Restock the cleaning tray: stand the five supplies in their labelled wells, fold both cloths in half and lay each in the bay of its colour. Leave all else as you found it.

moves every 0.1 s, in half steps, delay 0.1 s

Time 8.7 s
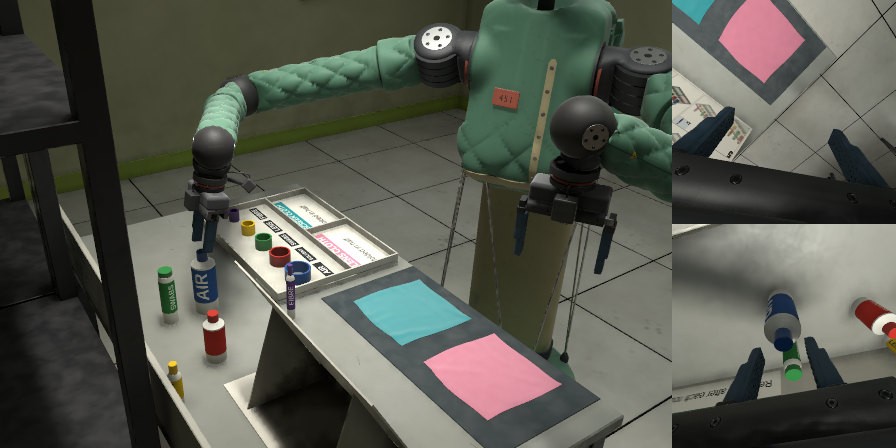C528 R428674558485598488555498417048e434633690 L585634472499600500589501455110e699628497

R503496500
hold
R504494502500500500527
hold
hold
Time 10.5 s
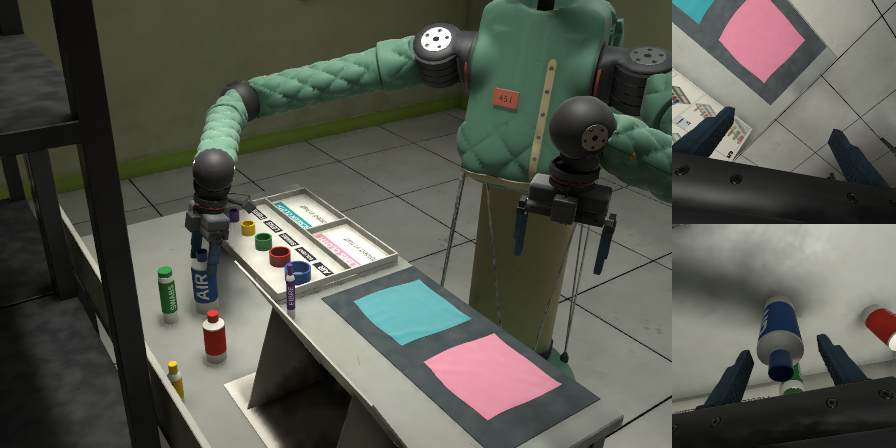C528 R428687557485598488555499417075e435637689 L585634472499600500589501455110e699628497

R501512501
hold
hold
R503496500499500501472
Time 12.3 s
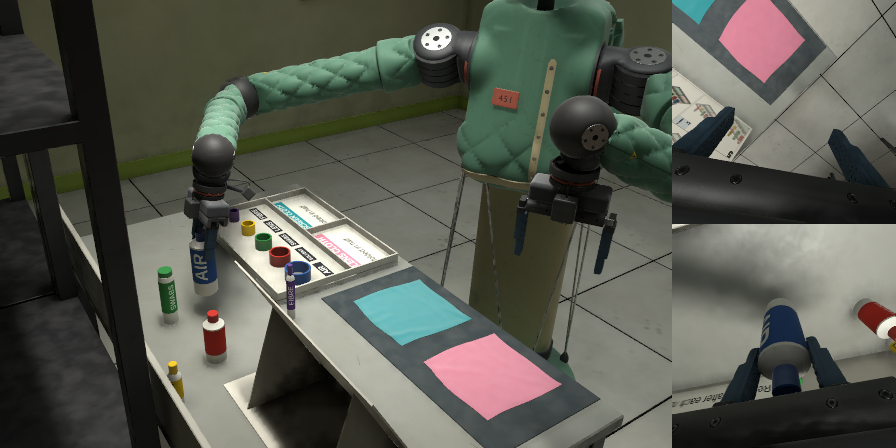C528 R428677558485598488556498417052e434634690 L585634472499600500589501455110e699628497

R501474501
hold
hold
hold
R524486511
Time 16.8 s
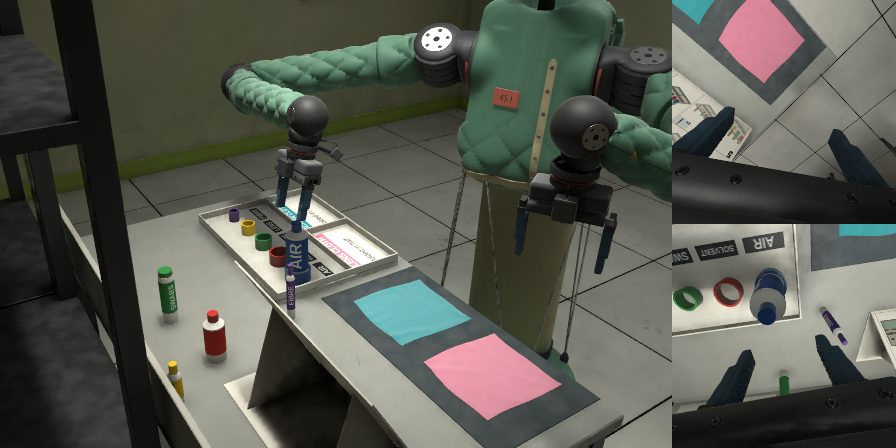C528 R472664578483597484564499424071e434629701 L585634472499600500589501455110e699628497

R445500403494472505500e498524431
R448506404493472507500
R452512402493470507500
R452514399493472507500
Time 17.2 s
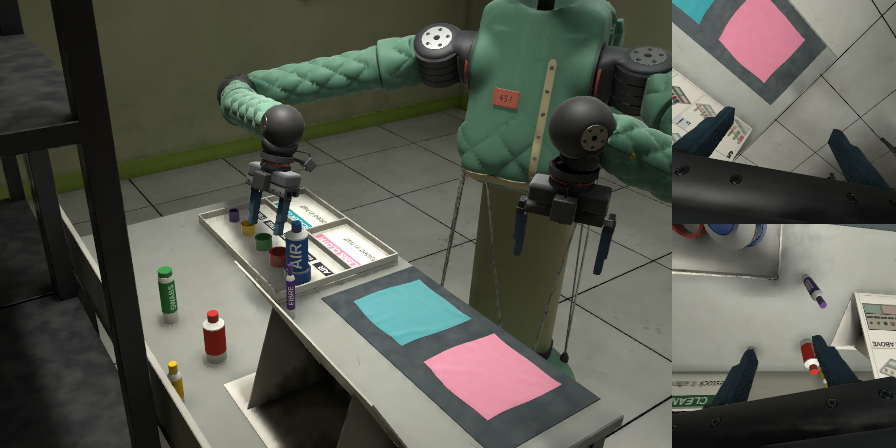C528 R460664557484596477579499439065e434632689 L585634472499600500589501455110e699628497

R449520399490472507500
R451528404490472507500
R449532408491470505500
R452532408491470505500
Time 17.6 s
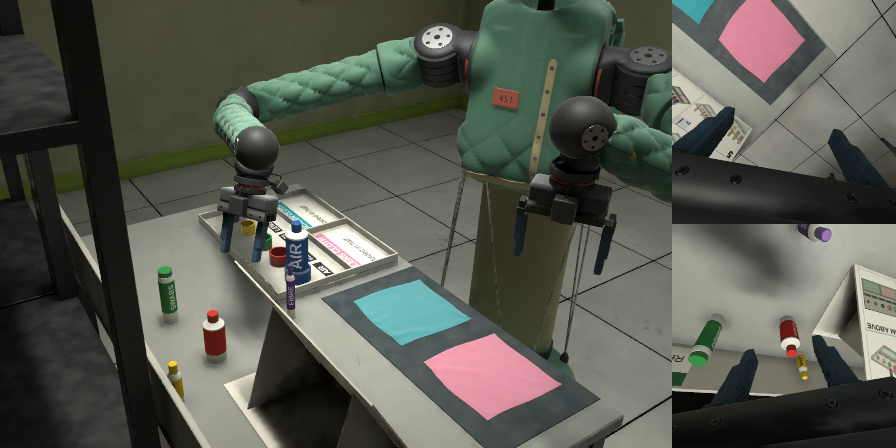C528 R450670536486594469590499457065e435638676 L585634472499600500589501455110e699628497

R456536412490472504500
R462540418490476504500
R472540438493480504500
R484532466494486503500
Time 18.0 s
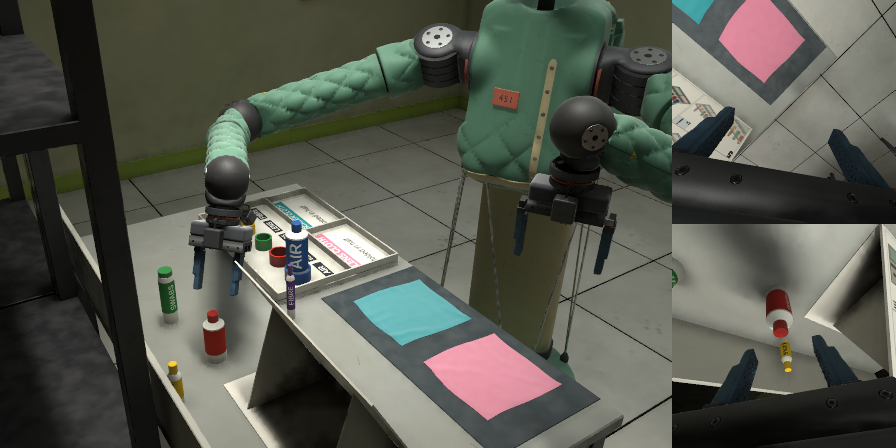C528 R440678517492592461597499476065e438642664 L585634472499600500589501455110e699628497

R492518488
hold
hold
hold
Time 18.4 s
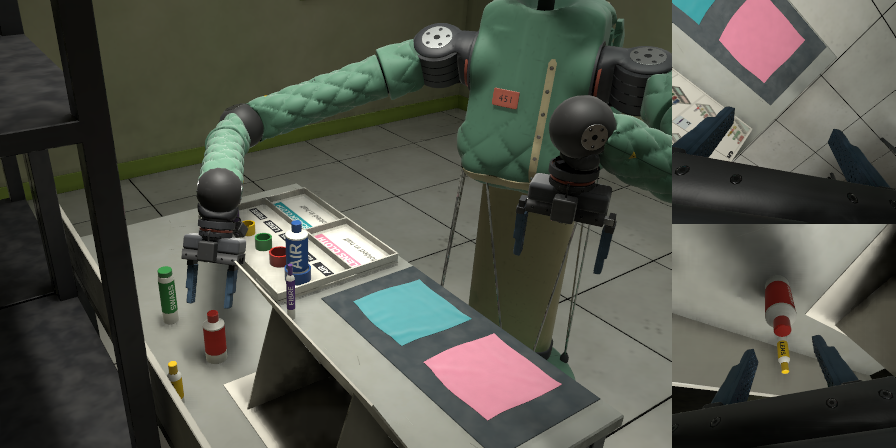C528 R439682514493591459598499480065e439644662 L585634472499600500589501455110e699628497

R503498500
hold
R503498500
R503498500
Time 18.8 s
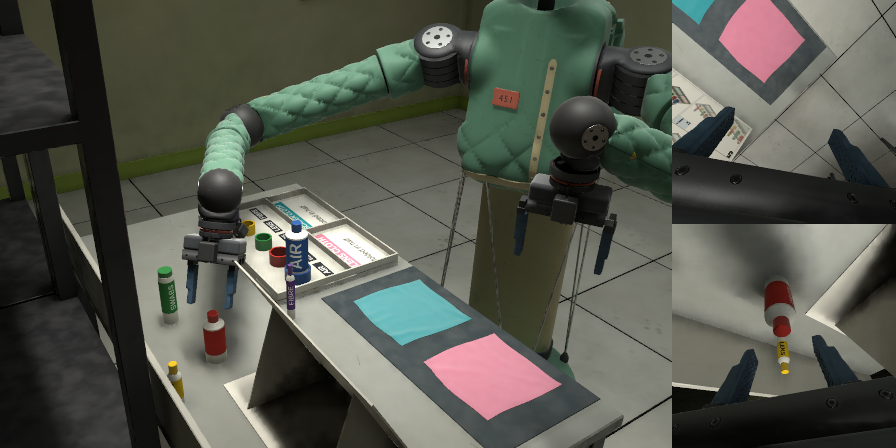C528 R439682514493591459598499480065e439644662 L585634472499600500589501455110e699628497

hold
hold
R504520504
R505544506
R504560504
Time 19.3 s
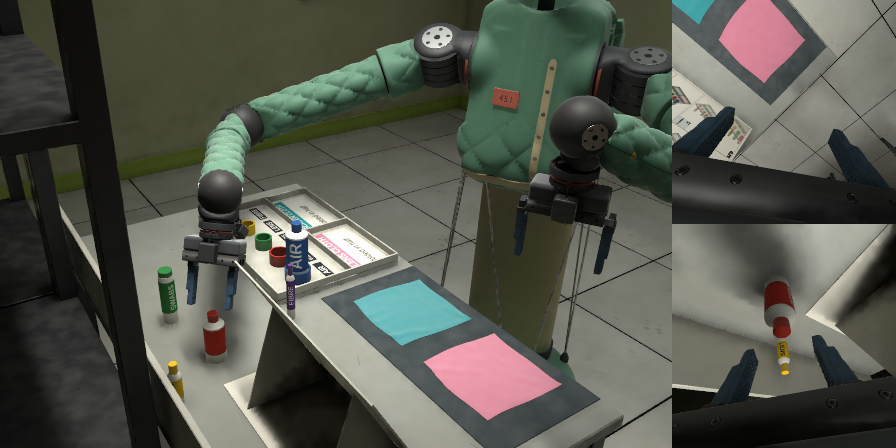C528 R439684514493591459598499480065e439645662 L585634472499600500589501455110e699628497

R504558502
R504550502
R504538502
R503524503
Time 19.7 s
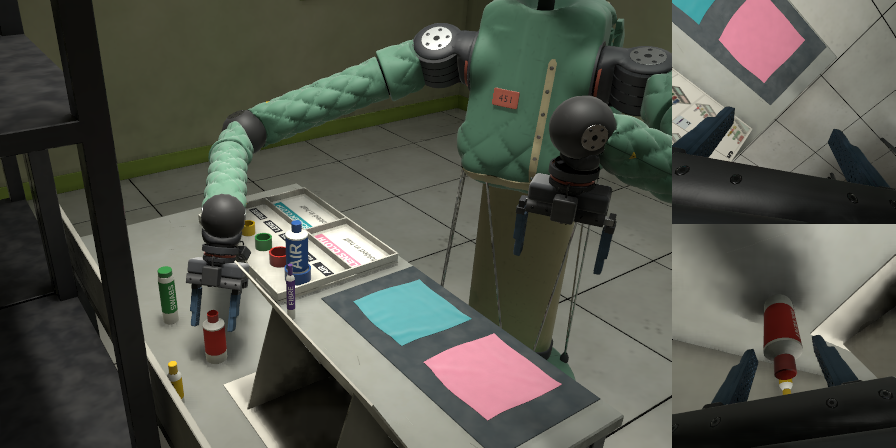C528 R439697515493591459598499480065e440649663 L585634472499600500589501455110e699628497

R503514503
R501504501
hold
hold
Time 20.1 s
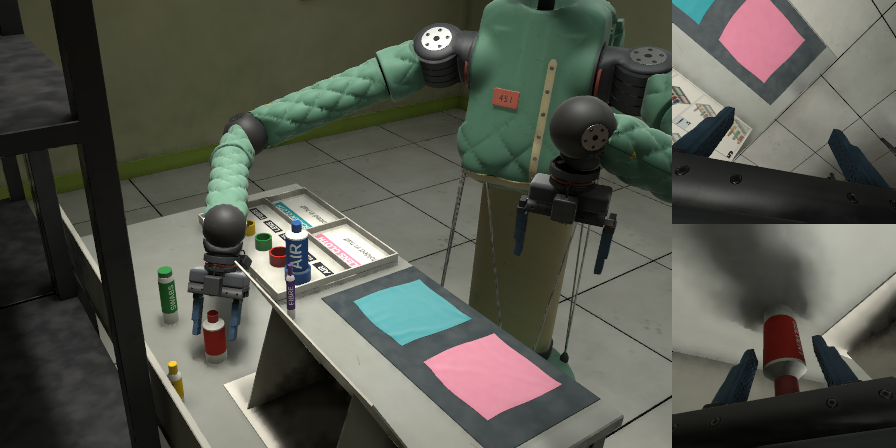C528 R439701515493591459598499480065e441651663 L585634472499600500589501455110e699628497

R501496501500500500473
hold
hold
hold
hold
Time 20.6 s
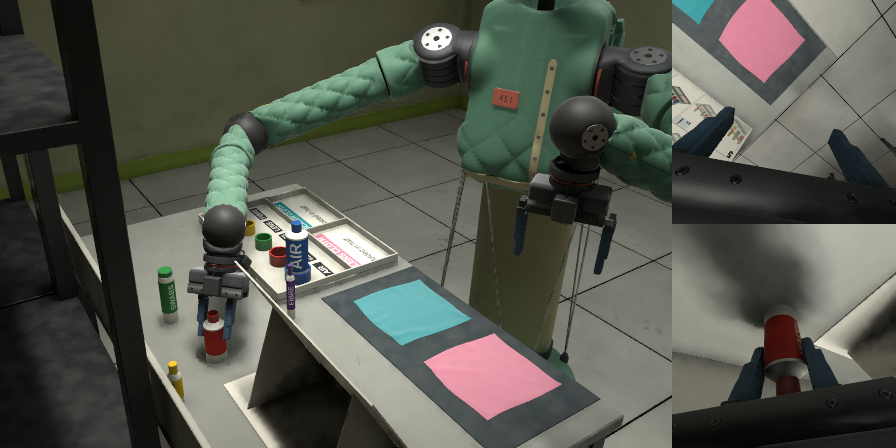C528 R439701515493591459598499480041e441651663 L585634472499600500589501455110e699628497

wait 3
R501484501
R501462501
R503442503
R504428502
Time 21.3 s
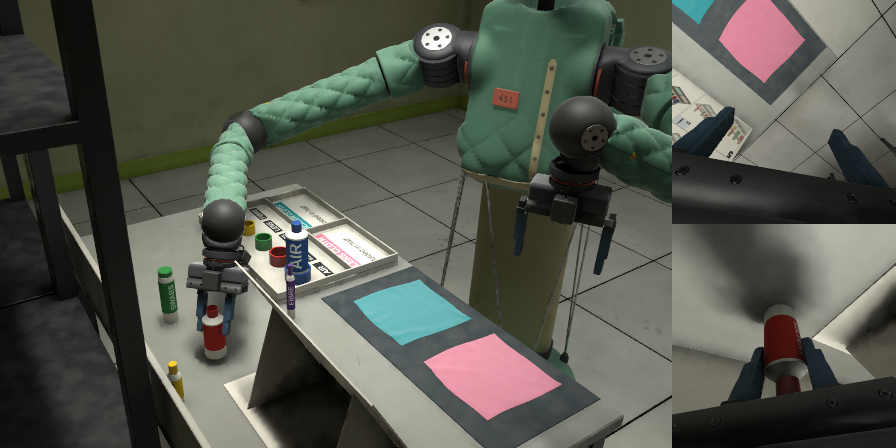C528 R439697515493591459598499480041e440650663 L585634472499600500589501455110e699628497

R506430500
R504440499
R503462500
R503480500
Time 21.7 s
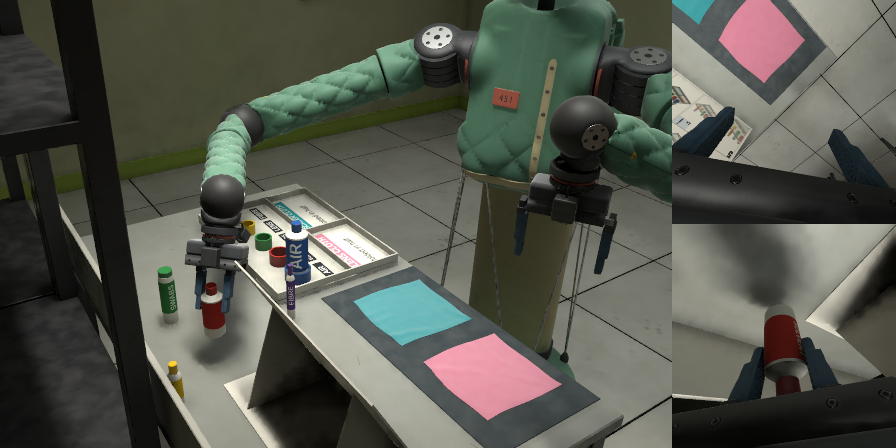C528 R440684515493591459598499480041e439645663 L585634472499600500589501455110e699628497

hold
hold
R491490522
R477486546500502500500
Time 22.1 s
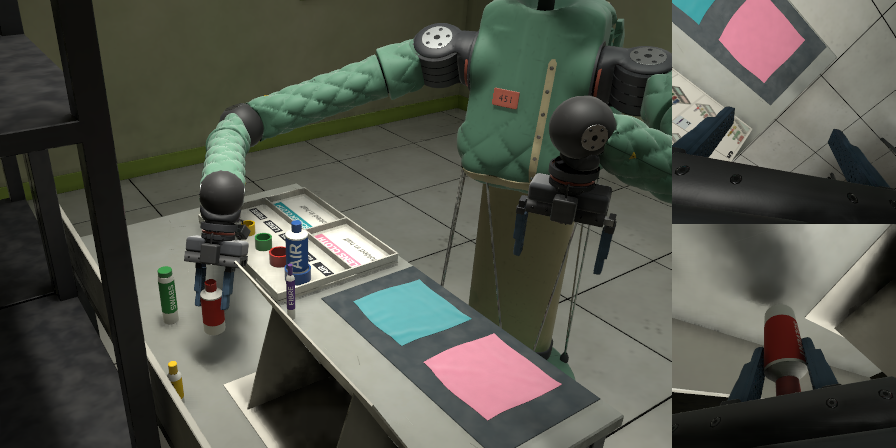C528 R439683515493591459598499480041e439644663 L585634472499600500589501455110e699628497

R467484575500506500500
R466488595500508500500
R473488605500508500500
R481486608503508500500
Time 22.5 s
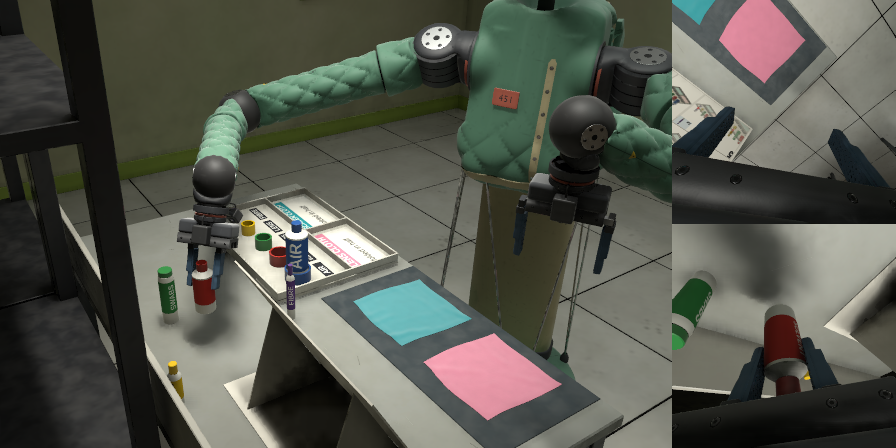C528 R432681532491591459597499476041e436640677 L585634472499600500589501455110e699628497

R494486610503508500500
R505486613501508499500
R516490611501508499500
R525492611501508499500
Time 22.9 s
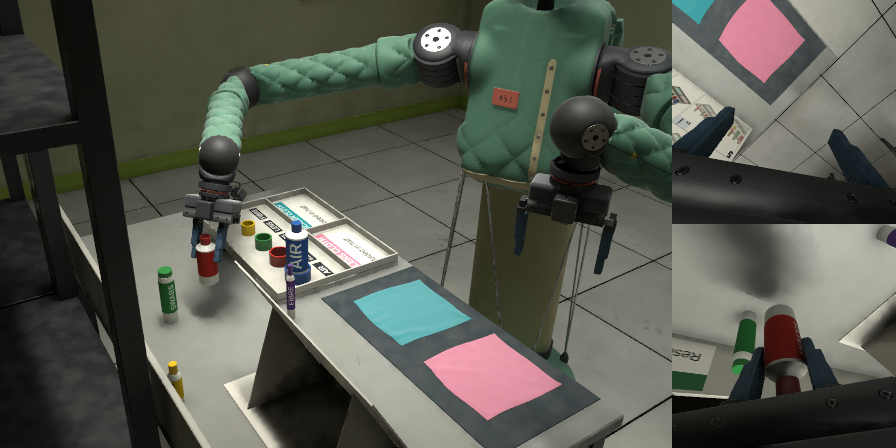C528 R431679556489591461595499470041e435631700 L585634472499600500589501455110e699628497

R535498607501506499500
R542500606501506499500
R553502598501508499500
R564504591501508499500
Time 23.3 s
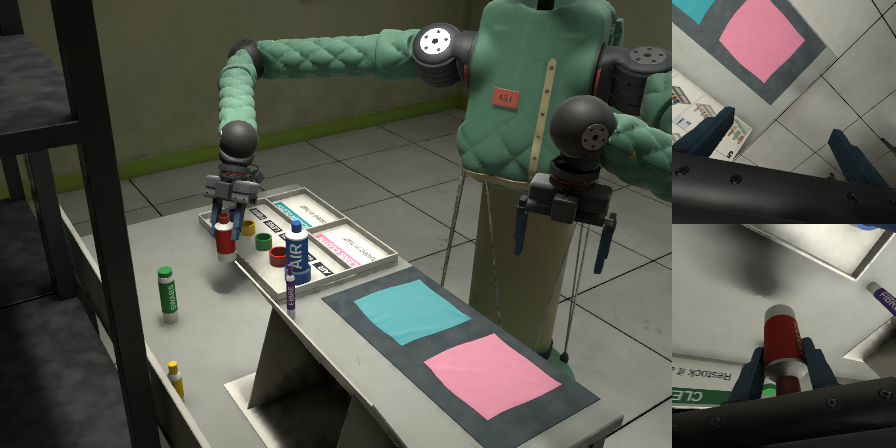C528 R438679578487592462594499465041e437617721 L585634472499600500589501455110e699628497

R572506586501508499500
R581506580501508499500
R584510569500508500500
R580516556500506500500
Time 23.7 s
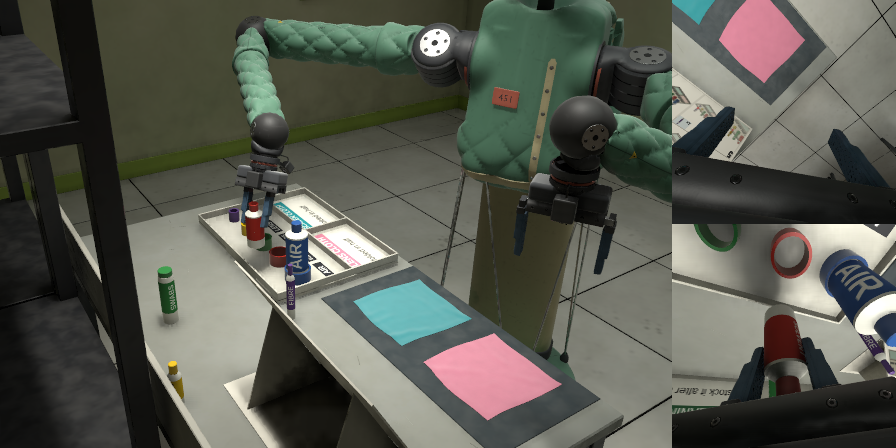C528 R453681596485592463591499459041e441604735 L585634472499600500589501455110e699628497

R564524539501506499500
R539524521
R520516509
hold
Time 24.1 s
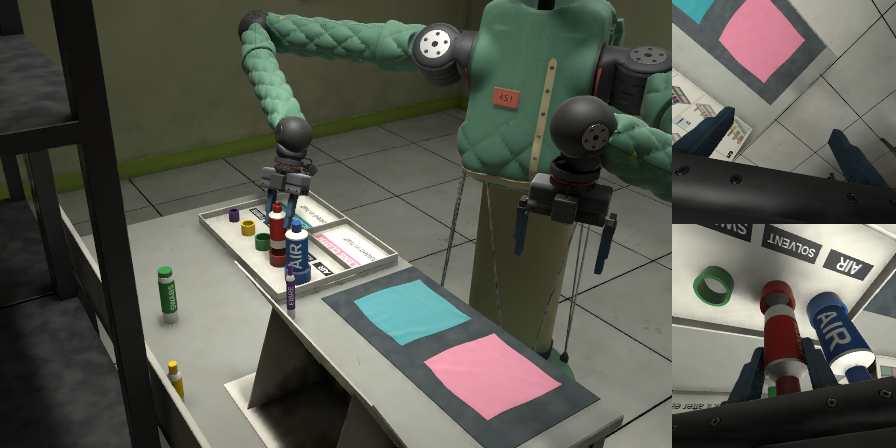C528 R464686603484592464590498456041e443601739 L585634472499600500589501455110e699628497

hold
hold
hold
R503506503
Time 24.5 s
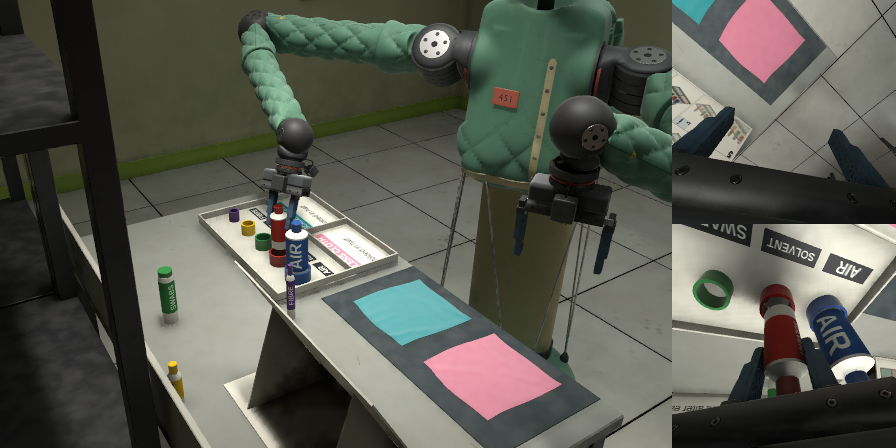C528 R464687604484592465590498456041e443601739 L585634472499600500589501455110e699628497

R501516504
R500524506
R500524503
R501524501
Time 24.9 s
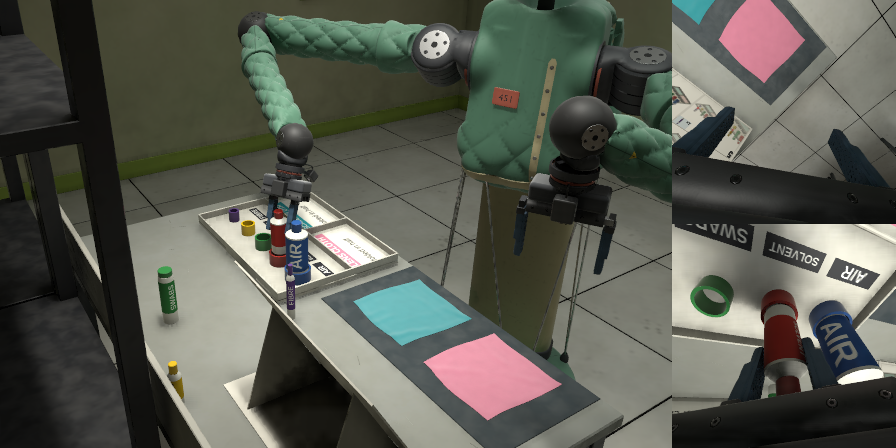C528 R464691604484592465590498456041e443601738 L585634472499600500589501455110e699628497

R503528503
R501528504
R503522503
R503512503
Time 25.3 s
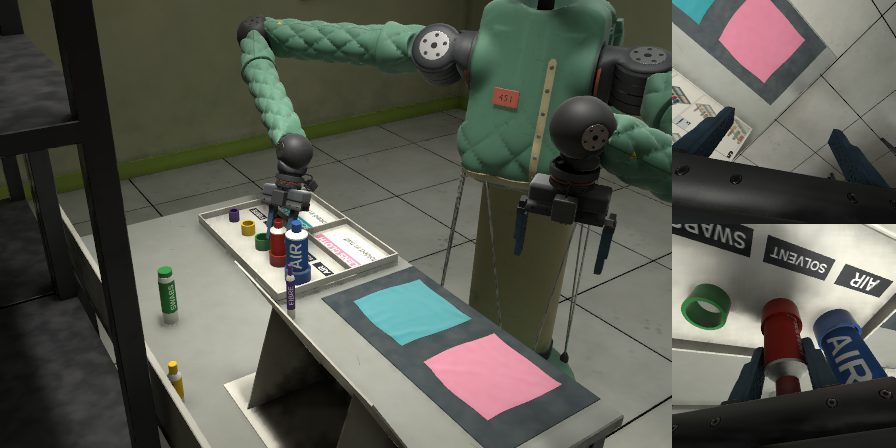C528 R464697604484592464590498456041e442604737 L585634472499600500589501455110e699628497

hold
hold
hold
R503500503503500500516
hold
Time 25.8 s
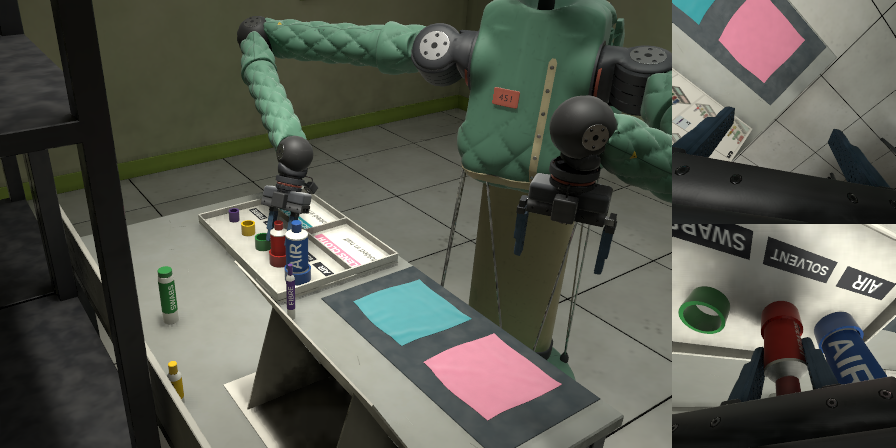C528 R464698604484592464590498456041e442604737 L585634472499600500589501455110e699628497

hold
R503498500
R503492500
R504474502
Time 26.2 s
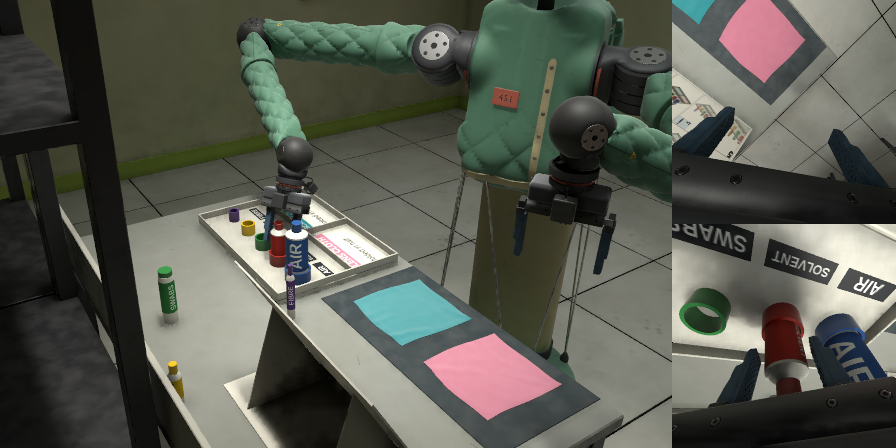C528 R464699605484592465590499456058e442605736 L585634472499600500589501455110e699628497

R506450503
R501422501
R494404500500504500500
R482406490501516499500
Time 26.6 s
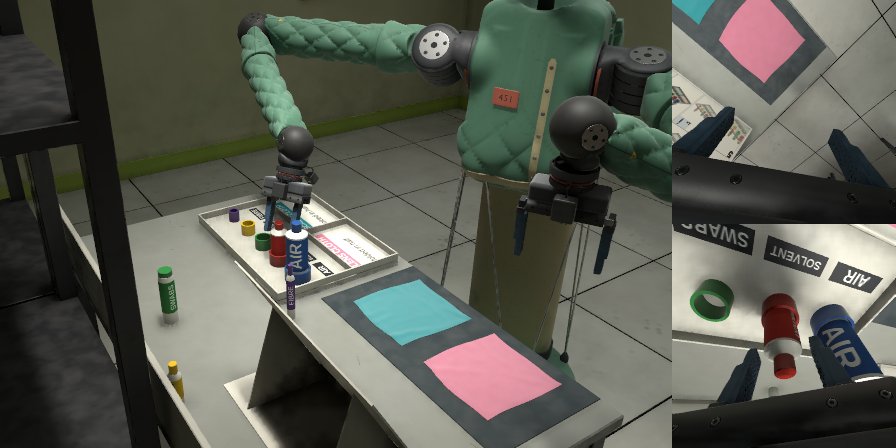C528 R464689605484592465590499456058e443601739 L585634472499600500589501455110e699628497

R471424478503530497500
R457442460504538496500
R451458445506538497503
R448474439506538497500
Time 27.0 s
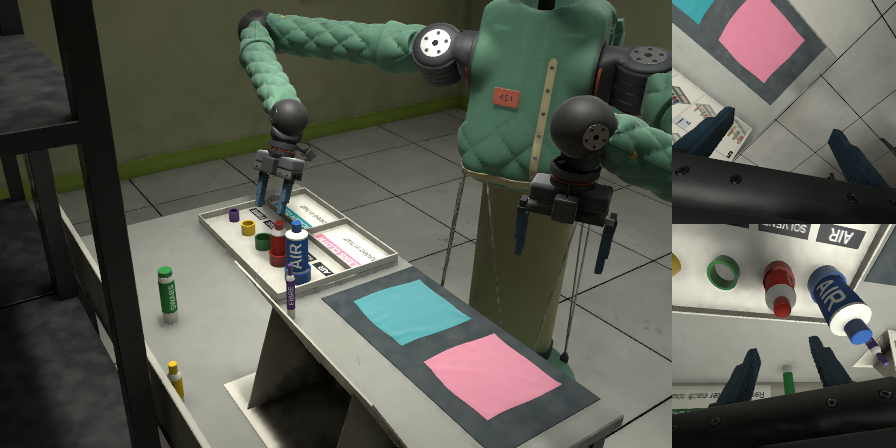C528 R458673600480593470580498440058e442602736 L585634472499600500589501455110e699628497

R448484442503538497500
R447488443503538497496e477568414
R444490440503538497495
R443492436503538497500
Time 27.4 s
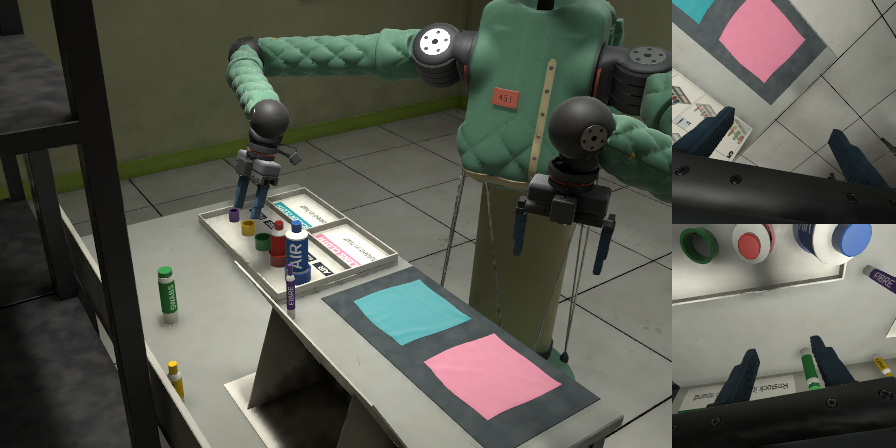C528 R447670587476595479560498420061e437617721 L585634472499600500589501455110e699628497

R443500436503538497500
R440504439503538497500
R437506439502538496500
R435506440500538497500
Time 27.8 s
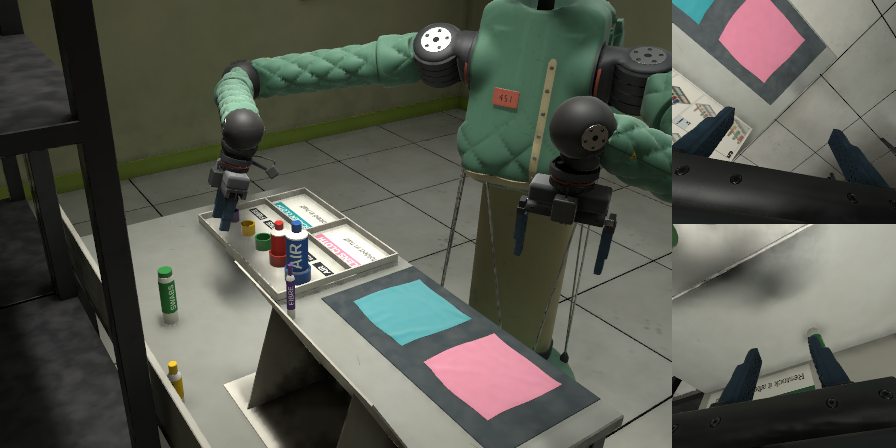C528 R434670573475596489535499406056e435628703 L585634472499600500589501455110e699628497

R435504440500538497500
R440506439500538497500
R444512440500538497500
R448522445500536497500
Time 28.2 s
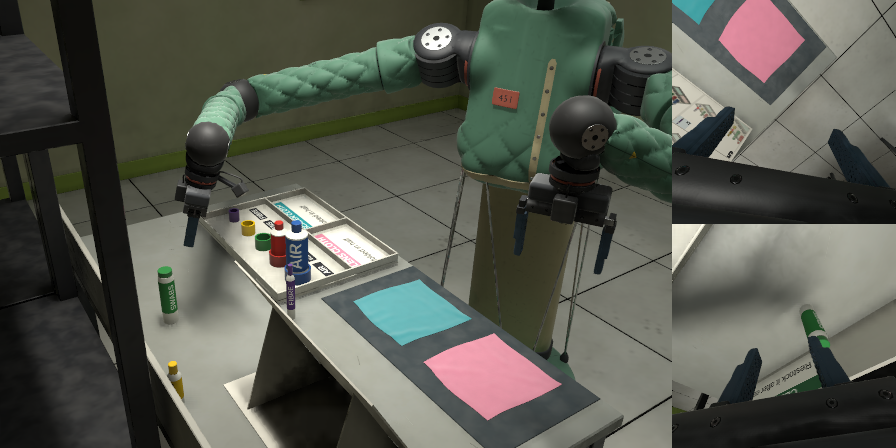C528 R421671559477597497508499400056e435636685 L585634472499600500589501455110e699628497

R452526452499532496500
R464526465499526499500
R479522481499518501500
R492512494499508501500
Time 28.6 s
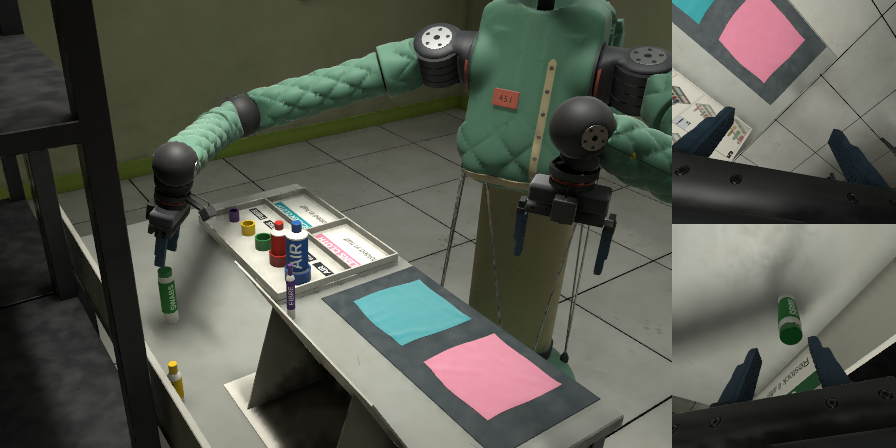C528 R411677548480598503484499401056e437641670 L585634472499600500589501455110e699628497

R500502500
hold
hold
R504518496
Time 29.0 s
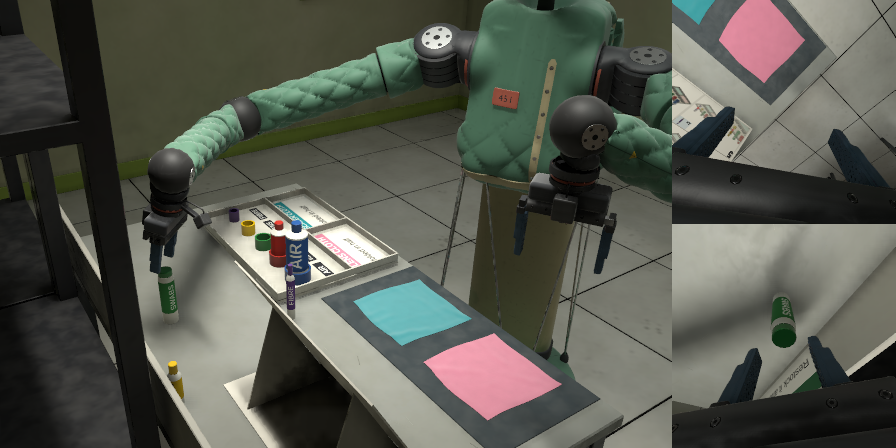C528 R410679547480598503480499402056e437642669 L585634472499600500589501455110e699628497

R504542493
R506556495
R504556499
R503546500
